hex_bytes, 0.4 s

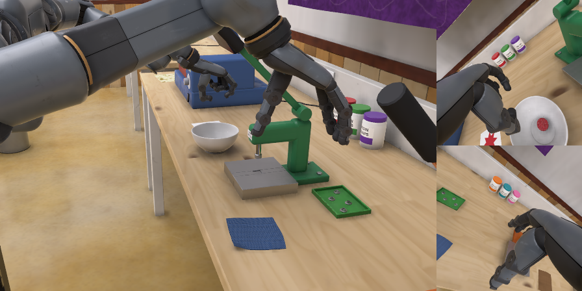R 120 217 595, -4 100 0, 100 4 9, 96, tips 17 -13 122, 29 106 123, 6 107 125, -18 107 121. L 2 354 1234, 16 98 6, -93 17 -31, 21, tips 17 -20 108, 26 -72 110, 6 -44 75, -13 -40 66. Camera 524, 0 38 93, 100 0 0

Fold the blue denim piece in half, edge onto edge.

B65764D9587F7AF8150008008008008008008008008008008008008007FF8018008008007FFC63800800800800800800800800800800800800
